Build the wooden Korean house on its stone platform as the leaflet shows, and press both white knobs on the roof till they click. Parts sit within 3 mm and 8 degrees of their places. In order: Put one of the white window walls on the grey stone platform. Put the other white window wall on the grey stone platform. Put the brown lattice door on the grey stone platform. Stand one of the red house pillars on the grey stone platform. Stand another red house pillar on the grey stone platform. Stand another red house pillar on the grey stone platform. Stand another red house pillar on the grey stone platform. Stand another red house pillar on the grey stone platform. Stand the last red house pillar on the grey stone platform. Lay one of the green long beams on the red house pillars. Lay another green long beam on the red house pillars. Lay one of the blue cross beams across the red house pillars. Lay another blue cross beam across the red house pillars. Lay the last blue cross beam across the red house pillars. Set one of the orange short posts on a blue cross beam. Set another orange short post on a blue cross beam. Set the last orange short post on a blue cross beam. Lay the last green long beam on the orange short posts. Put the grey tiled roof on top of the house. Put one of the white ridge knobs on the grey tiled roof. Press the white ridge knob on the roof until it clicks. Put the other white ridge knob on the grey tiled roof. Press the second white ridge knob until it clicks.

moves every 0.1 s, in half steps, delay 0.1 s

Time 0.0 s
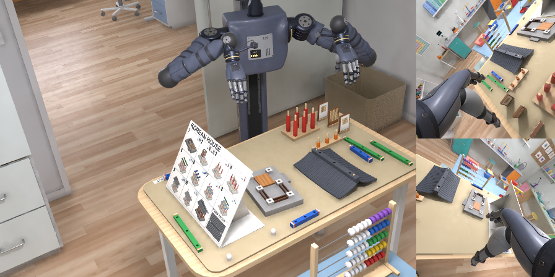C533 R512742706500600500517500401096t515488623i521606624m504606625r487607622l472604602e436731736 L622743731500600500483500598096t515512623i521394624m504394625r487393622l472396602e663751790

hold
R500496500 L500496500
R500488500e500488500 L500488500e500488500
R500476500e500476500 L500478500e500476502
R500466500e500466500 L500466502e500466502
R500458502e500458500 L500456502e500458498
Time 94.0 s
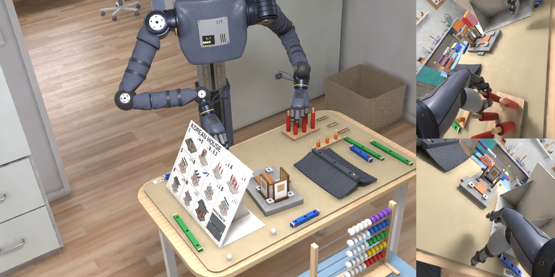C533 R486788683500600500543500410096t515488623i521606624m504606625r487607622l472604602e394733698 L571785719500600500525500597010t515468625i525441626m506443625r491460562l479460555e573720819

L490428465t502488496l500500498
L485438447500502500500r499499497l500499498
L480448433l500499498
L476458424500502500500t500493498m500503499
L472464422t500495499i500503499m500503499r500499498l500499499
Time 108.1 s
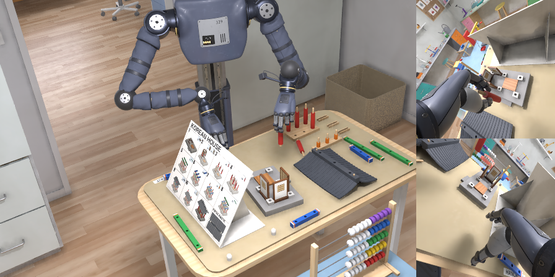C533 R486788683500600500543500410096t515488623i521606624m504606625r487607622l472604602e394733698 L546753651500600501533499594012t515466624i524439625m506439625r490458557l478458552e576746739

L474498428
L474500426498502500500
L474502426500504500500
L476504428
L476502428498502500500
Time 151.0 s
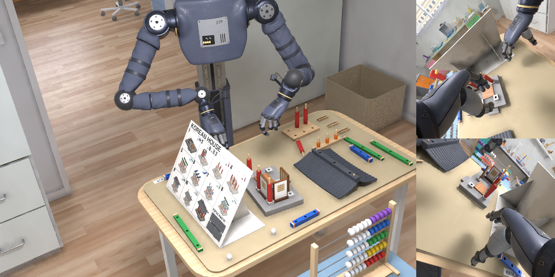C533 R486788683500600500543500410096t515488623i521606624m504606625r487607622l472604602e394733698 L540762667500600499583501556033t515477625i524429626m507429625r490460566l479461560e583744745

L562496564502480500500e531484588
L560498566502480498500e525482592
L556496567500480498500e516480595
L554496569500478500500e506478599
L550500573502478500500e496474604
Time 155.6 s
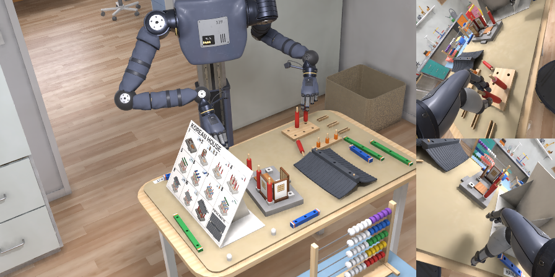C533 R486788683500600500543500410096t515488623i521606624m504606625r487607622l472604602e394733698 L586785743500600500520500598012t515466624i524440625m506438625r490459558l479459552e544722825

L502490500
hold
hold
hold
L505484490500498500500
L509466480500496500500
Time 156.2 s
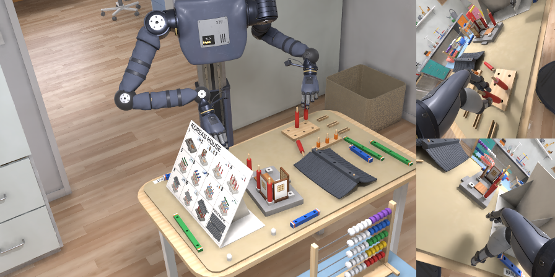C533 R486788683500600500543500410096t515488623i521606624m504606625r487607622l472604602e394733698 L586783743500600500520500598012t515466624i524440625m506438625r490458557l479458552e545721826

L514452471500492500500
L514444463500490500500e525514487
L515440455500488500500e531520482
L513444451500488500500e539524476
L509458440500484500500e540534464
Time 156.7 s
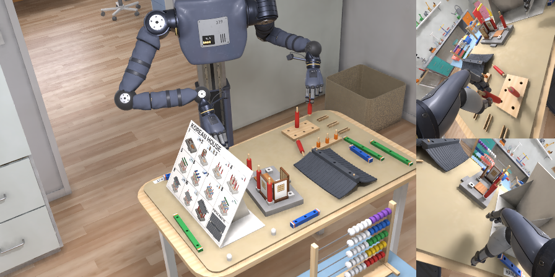C533 R486788683500600500543500410096t515488623i521606624m504606625r487607622l472604602e394733698 L589770735500600500512500599011t515466624i524440625m506438625r490458557l479458552e551723823

L506470430500480500500e539544452
L502476426500478500500e535548444
L500478428500478500500e532548438
L494482428500478500500
L488486425500478500500
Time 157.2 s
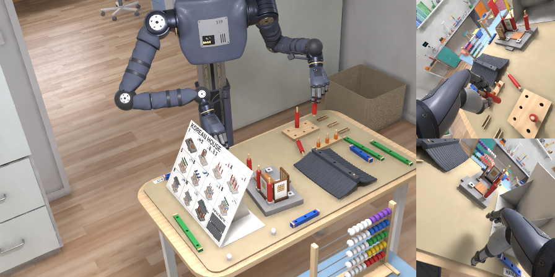C533 R486788683500600500543500410096t515488623i521606624m504606625r487607622l472604602e394733698 L591761715500600500492500600011t515466624i524440625m506438625r490458557l479458552e563737806

L486486425500480498500t499495499i499503499m501504499
L484488425500480498500
L484488427500482500500
L482490429498482500500
L482492429498482500500
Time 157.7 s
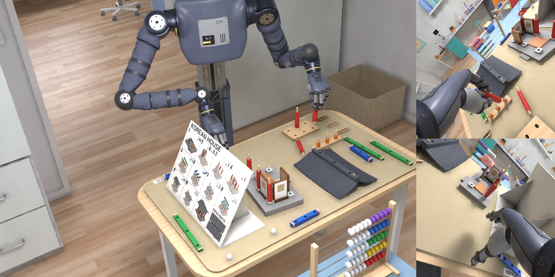C533 R486788683500600500543500410096t515488623i521606624m504606625r487607622l472604602e394733698 L587758695500600500474500596012t514467624i524441625m507439625r490458557l479458552e567747784

L480494431500482500500
L480494431500482500500
L480494429500482500500
L478494429500482500500
L474494428500482500500
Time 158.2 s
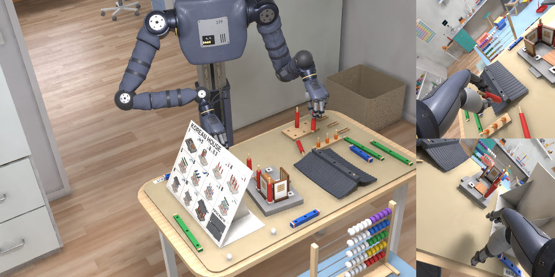C533 R486788683500600500543500410096t515488623i521606624m504606625r487607622l472604602e394733698 L582756677500600500459500591012t514467624i524441625m507439625r490458557l479458552e567752766

L474494428500480500500t501493498i499502499
L476494426498480500500e487496421
L478496427498480500500e500490430
L478498429500482500500e510484432
L476498430500482500500e508482432
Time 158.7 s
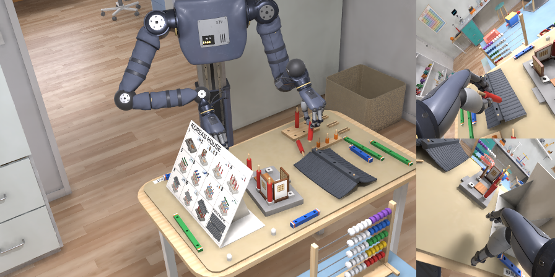C533 R486788683500600500543500410096t515488623i521606624m504606625r487607622l472604602e394733698 L576755657500600500443500582012t515467624i523441625m507439625r490458557l479458552e563752744

L474498430500482500500e496482432
L472500430500482500500e498478432
L472498430498482500500e510472434
L474500430498482500500e508468434
L472500430500484500500e498466434
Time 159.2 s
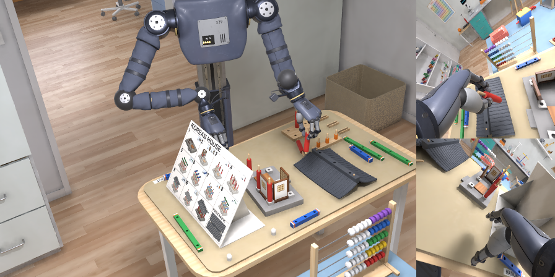C533 R486788683500600500543500410096t515488623i521606624m504606625r487607622l472604602e394733698 L569755638500600500430500571012t515467624i523441625m507439625r490458557l479458552e565746725

L470500430500484500500e488464433
L468500430498482500500e474464434
L464500434498478500500
L459502440500476500500
L455510453500476500500
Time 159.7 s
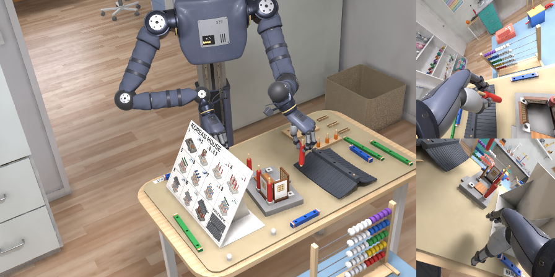C533 R486788683500600500543500410096t515488623i521606624m504606625r487607622l472604602e394733698 L561755619500600500418500558012t515467624i523441625m507439625r490458557l479458552e559736707

L454524467498476500500
L467546484498480500500
L480564495498486500500e486498497
L494574498e506502502
L502572498500498500500e504504504
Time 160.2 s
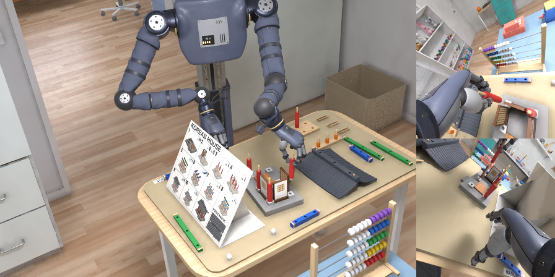C533 R486788683500600500543500410096t515488623i521606624m504606625r487607622l472604602e394733698 L551765612500600500409500541012t515467624i523441625m507439625r490458557l479458552e548731699

L502556500e498506504
L500536500
L500518500
L500506502
hold
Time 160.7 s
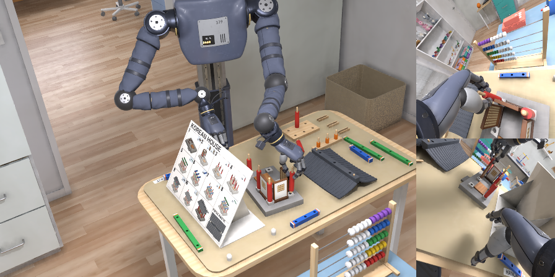C533 R486788683500600500543500410096t515488623i521606624m504606625r487607622l472604602e394733698 L551778611500600500408500540012t515467624i523441625m507439625r490458557l479458552e548732700

hold
Lt502494499i500502500m499505498
hold
hold
hold
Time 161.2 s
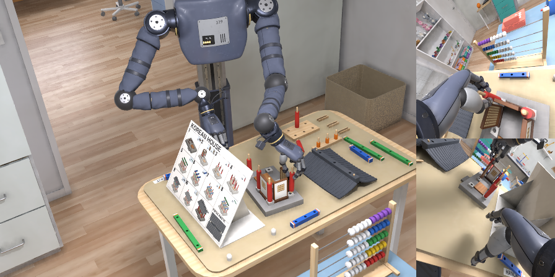C533 R486788683500600500543500410096t515488623i521606624m504606625r487607622l472604602e394733698 L551778611500600500408500540012t516467624i523440625m506439625r490458557l479458552e548732700

hold
hold
hold
L496500500t499494498m500503498
L494500500498500500500
L492502502496500498500
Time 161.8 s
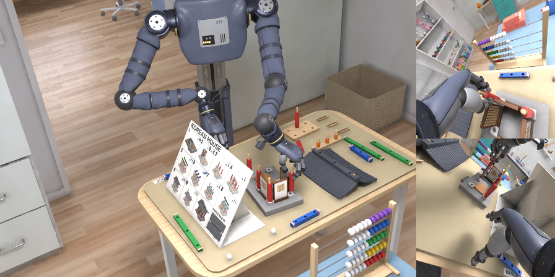C533 R486788683500600500543500410096t515488623i521606624m504606625r487607622l472604602e394733698 L551778611500600500408500540012t516467624i524440625m506439625r490458557l479458552e548732700

L494506504
L496504502
L498504500
hold
hold
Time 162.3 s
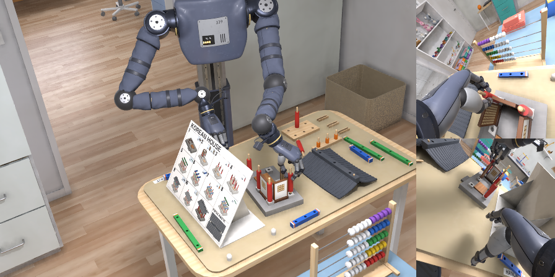C533 R486788683500600500543500410096t515488623i521606624m504606625r487607622l472604602e394733698 L550779611501600499408502540012t515466624i524440625m506439625r490458557l479458552e547733701

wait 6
L500498502498500500500
L500498502496500502500
L500498502496500502500
L500498502
L500498500498500500500
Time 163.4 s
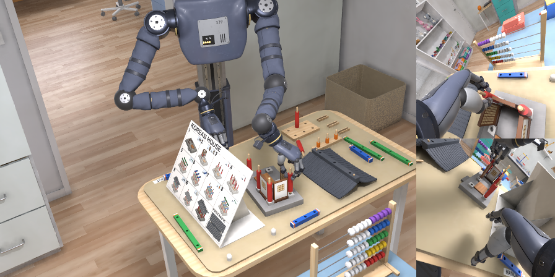C533 R486788683500600500543500410096t515488623i521606624m504606625r487607622l472604602e394733698 L550779612500600496408502540012t515466624i524440625m506439625r490458557l479458552e548734702

hold
L500502500
L500504500
L500506500
L500504500
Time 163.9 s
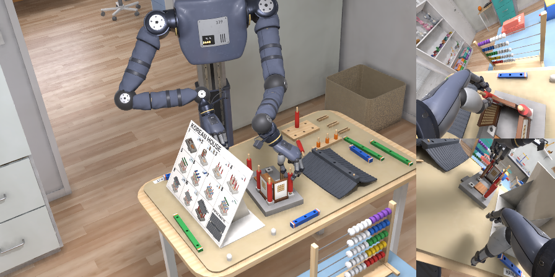C533 R486788683500600500543500410096t515488623i521606624m504606625r487607622l472604602e394733698 L549779612500600496408502540012t515466624i524440625m506439625r490458557l479458552e548734702

L500504500
L500506500
hold
L500502500
hold
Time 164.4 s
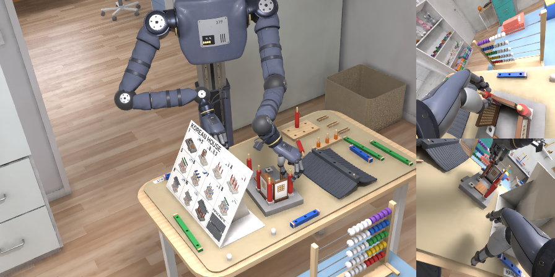C533 R486788683500600500543500410096t515488623i521606624m504606625r487607622l472604602e394733698 L549780611500600496408502540012t515466624i524440625m506439625r490458557l479458552e548734702

hold
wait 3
Lt499494498m500503499
hold
hold
L502502502
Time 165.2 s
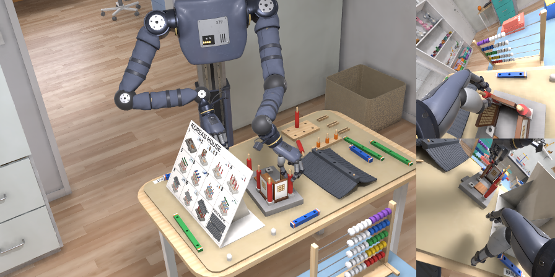C533 R486788683500600500543500410096t515488623i521606624m504606625r487607622l472604602e394733698 L549781611500600496408502540012t515466624i524440625m506438625r490458557l479458552e547734702

L502504502t500496499m500503499
Lt500499500i500501500m500501500
Lt500501500i500499500m500499500
Lt500502500i500497500m500498500
Lt500503500i500496500m500496500
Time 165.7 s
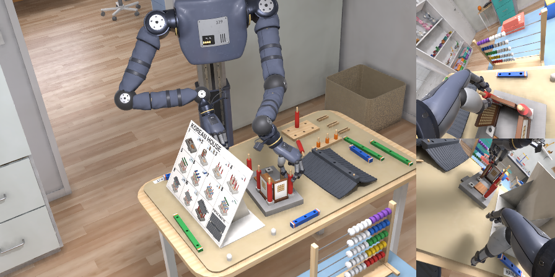C533 R486788683500600500543500410096t515488623i521606624m504606625r487607622l472604602e394733698 L550781612500600496408502540013t514467624i524440625m506438625r490458557l479458552e548734703

Lt500504500i500495500m500495500
L500500500t500505500i500494500r500501504l500500502
Lt501504500l500500503
Ll501502505
Lr500500502l500501503
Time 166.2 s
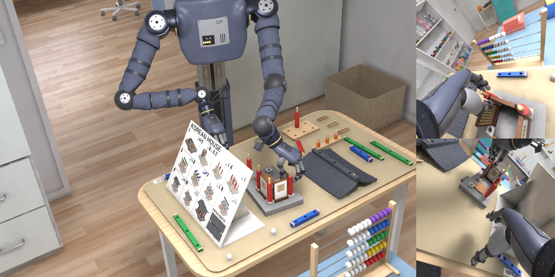C533 R486788683500600500543500410096t515488623i521606624m504606625r487607622l472604602e394733698 L550781612500600496408502540026t515473624i524433625m506432625r490459561l478459554e548734703

Lr500500502
Lr500500502l500500502
Lr500500502l500500502
Lr500500502
Lr500500502l500501501
L500496500
L500478500r500501502l501501501
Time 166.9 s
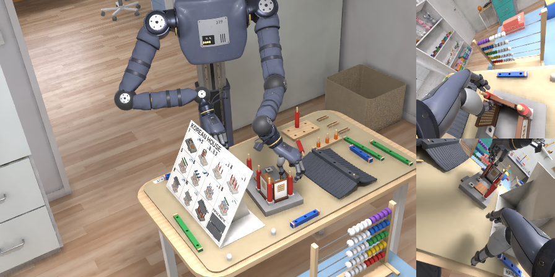C533 R486788683500600500543500410096t515488623i521606624m504606625r487607622l472604602e394733698 L550781612500600496408502540026t515474624i524432625m506432625r490459565l478461559e548734703

L500456500
L502434500
L502426502500504500500t500504500i500497500m500497500
L502446504500514500500
L503474510502526500500t500503500
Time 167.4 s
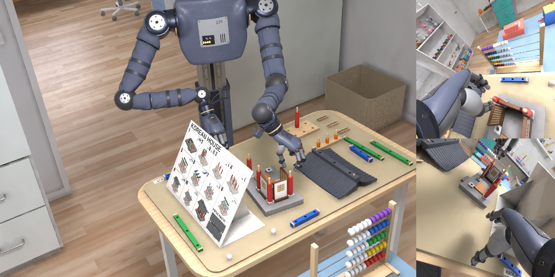C533 R486788683500600500543500410096t515488623i521606624m504606625r487607622l472604602e394733698 L550767612500600495409502542029t515476624i524431625m506431625r490460566l479461560e549733702

L507488516502532500500
L509490523502532500500e546518531
L510490529500532500500e558514533
L512490535500534500500e558514537
L514492541502534500500
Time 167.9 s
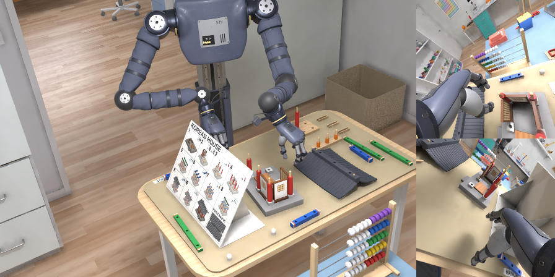C533 R486788683500600500543500410096t515488623i521606624m504606625r487607622l472604602e394733698 L552763617500600496425502567033t515477624i524429625m506429625r490460566l479461560e560737708

L515494545502532500500
L517494549502532500500
L519496553502532500500
L521496557500532500500
L519496559500532500500
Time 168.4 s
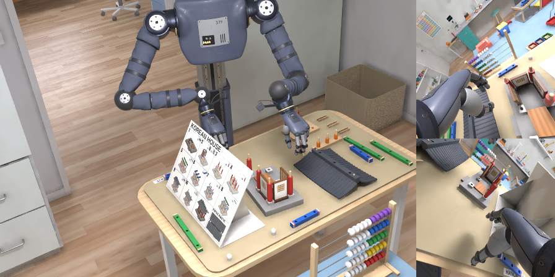C533 R486788683500600500543500410096t515488623i521606624m504606625r487607622l472604602e394733698 L556761631499600498449502586033t515477624i524429625m506429625r490460566l479461560e573741722

L518498561502532498500
L520498561502532498500
L520498561502532500500e562480566
L520498561502532500500
L520498563502532500500
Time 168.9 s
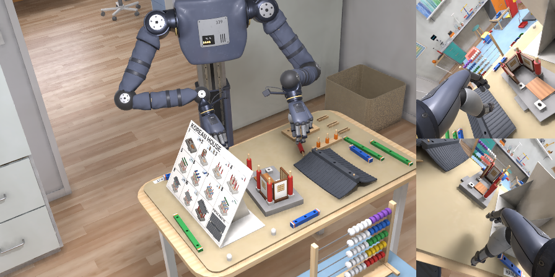C533 R486788683500600500543500410096t515488623i521606624m504606625r487607622l472604602e394733698 L562761649500600499480501598033t515477624i524429625m506429625r490460566l479461560e592737743

L520498563502532500500
L518498563502532500500
L516500565502532500500
L514498561502534500500
L513498557502534500500
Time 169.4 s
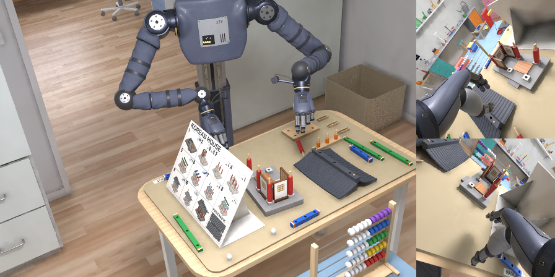C533 R486788683500600500543500410096t515488623i521606624m504606625r487607622l472604602e394733698 L567760666500600500511500599033t515477624i524429625m506429625r490460566l479461560e606726761

L511498559500532500500
L512500565500532502500
L512500571500532502500
L512502575502532500500e537400552
L510504575502530500500e517426555
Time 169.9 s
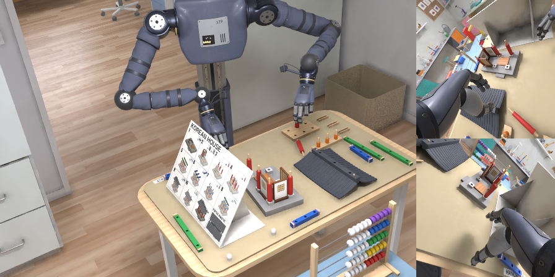C533 R486788683500600500543500410096t515488623i521606624m504606625r487607622l472604602e394733698 L570760682500600499538501593033t515477624i524429625m506429625r490460566l479461560e616708773

L508504573500530500500e494466566
L508506577502530500500e480484575
L507506581502532500500e467496580
L509506583500532500500e453514583
L509508583502532500500e443530583
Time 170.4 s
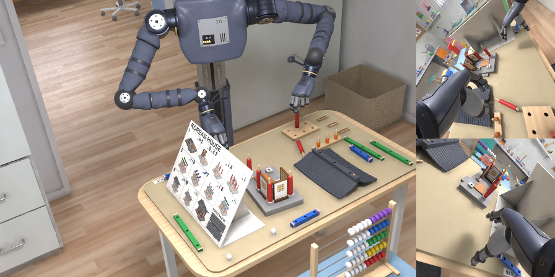C533 R486788683500600500543500410096t515488623i521606624m504606625r487607622l472604602e394732698 L572761703500600499563501578033t515477624i524429625m506429625r490460566l479461560e614698792

L509506579502534498500e438532573
L510506577502534498500e436530562
L508510573502534500500e439532551
L504512568502534500500e444532539
L503512558502534500500e454526527
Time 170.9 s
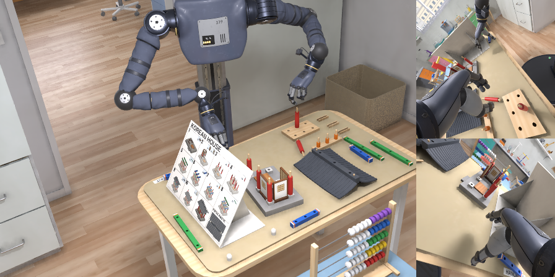C533 R486788683500600500543500410096t515488623i521606624m504606625r487607622l472604602e394733698 L574763723500600499583501555033t515477624i524429625m506429625r490460566l479461560e597706811

L503514552502532500500e465522516
L506516542502532500500e476520507
L504518534502532500500e484522497
L503522522502532500500e489528489
L501532514502526500500e489534483
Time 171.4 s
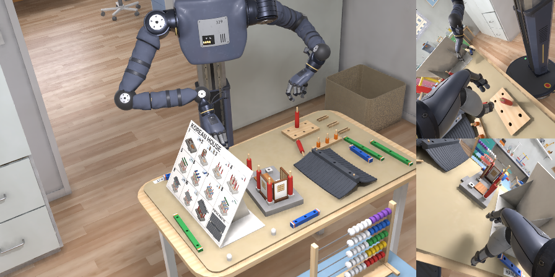C533 R486788683500600500543500410096t515488623i521606624m504606625r487607622l472604602e394733698 L575767735500600499596501528033t515477624i524429625m506429625r490460566l479461560e588712816

L500552506502516500500e489532483
L498574502
L498570500
L502548500500500498500
L502534498
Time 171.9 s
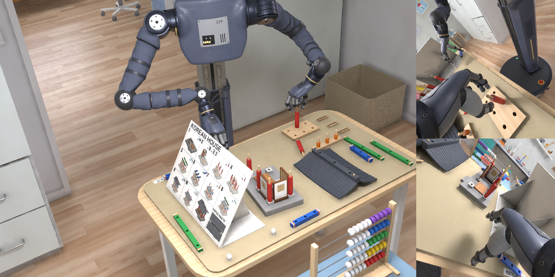C533 R486788683500600500543500410096t515488623i521606624m504606625r487607622l472604602e394733698 L575782736499600500598500518033t515477624i524429625m506429625r490460566l479461560e585719812

L500532498
L500526500
L500516502
L498508502
hold
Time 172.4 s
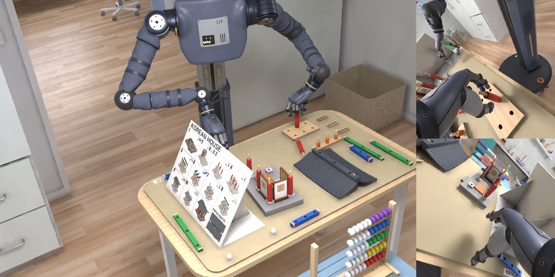C533 R486788683500600500543500410096t515488623i521606624m504606625r487607622l472604602e394733698 L575789736500600500598500518033t515477624i524429625m506429625r490460566l479461560e584722811

hold
Lt500497500i500502500m500502500
Lt500489500i500511500m500511500
Lt500488500i500512500m500512500
Lt500499500i500502500m500501500
L500500500t501494499i500502499m500502499r500499498l500500499
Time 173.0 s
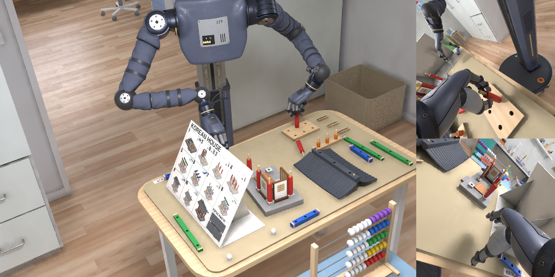C533 R486788683500600500543500410096t515488623i521606624m504606625r487607622l472604602e394733698 L575789736500600500598500518014t515468624i524439626m506439626r490460566l479461560e584722811

Lt501493498i499503499m500502499r500500497l500500497
Lm500505499r500500497
Lr500500497
Li500504499r500500497l500500498
Lt500497499i500503499m500501499r500500497l500500498
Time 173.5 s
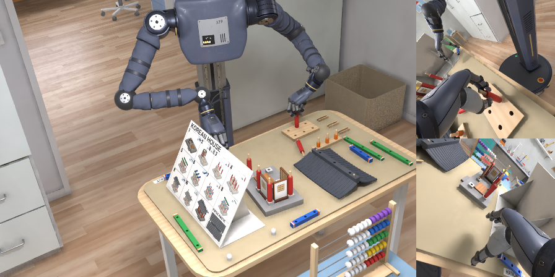C533 R486788683500600500543500410096t515488623i521606624m504606625r487607622l472604602e394733698 L575789736500600500598500518012t515466624i523438626m506440625r490460563l479461557e584722811

Ll500499498
Lr500499498
Lm500501500l500499499
hold
L500494500
L502488500
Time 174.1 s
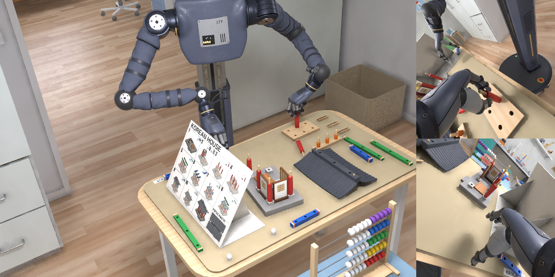C533 R486788683500600500543500410096t515488623i521606624m504606625r487607622l472604602e394733698 L575789736500600500598500518013t515467624i524439625m506440625r490459560l479460554e584722811

L502480500
L500476500
L500478500
L500484500
hold
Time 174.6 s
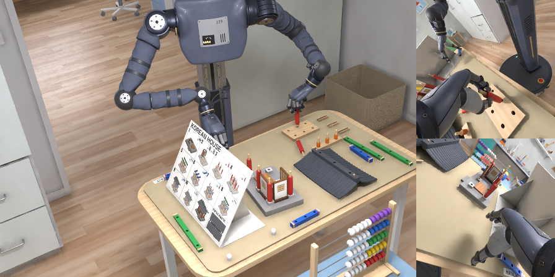C533 R486788683500600500543500410096t515488623i521606624m504606625r487607622l472604602e394733698 L575784736500600500598500518013t515467624i524439625m506440625r490459560l479460554e585720812

L500498500
hold
hold
L497486488
L491470475
L488458463
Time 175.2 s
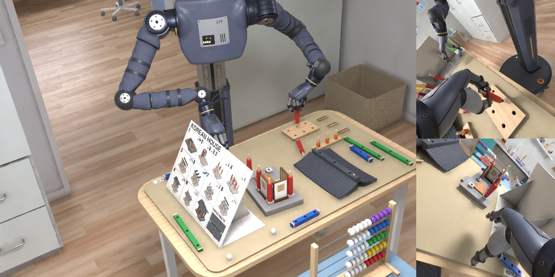C533 R486788683500600500543500410096t515488623i521606624m504606625r487607622l472604602e394733698 L575782735500600500598500518013t515467624i524439625m506440625r490459560l479460554e585720811

L485454455
L481460445
L476470438
L474482434e524530437
L470488432
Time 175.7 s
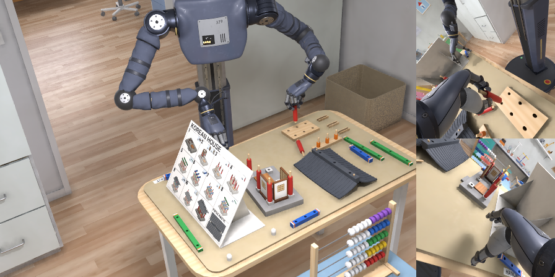C533 R486788683500600500543500410096t515488623i521606624m504606625r487607622l472604602e394733698 L570772722500600500598500518013t515467624i524439625m506440625r490459560l479460554e593723801

L466492432
L466494432
L466496434t501495499i499503499r500499500
L466496436498498502500i499504499m500502499r500499499l500500499
L466496436t501494499l500499499
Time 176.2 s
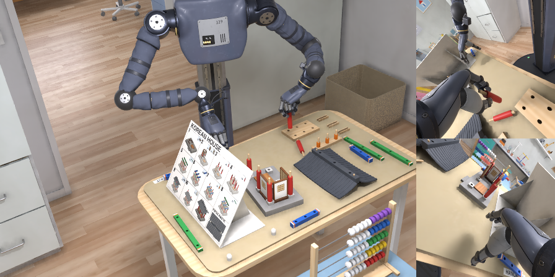C533 R486788683500600500543500410096t515488623i521606624m504606625r487607622l472604602e394733698 L561769702500600500598499518012t515467624i524439625m506440625r490459559l479460554e597732778

L466496436r500499498e484532429
L468498434
L468498432t501495499m500501500
L472498432500498500500t501496499i500503499
L474498432i500504499r500500501
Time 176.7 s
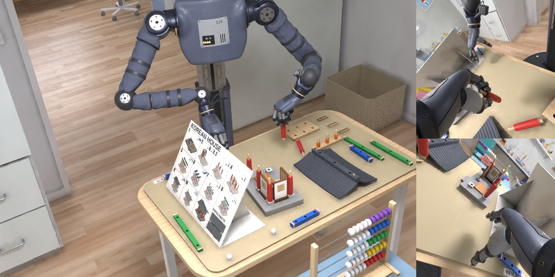C533 R486788683500600500543500410096t515488623i521606624m504606625r487607622l472604602e394733698 L553769686500600500598500519012t515466624i524439625m506440625r490458558l478459553e594738762

L474500432t501494498i499505499m500503499
L474500430t501495499i499504499m500502499
L476502432t501494498m500502499
L476502432t501493498i499505498r499500499
L476504430e466502436
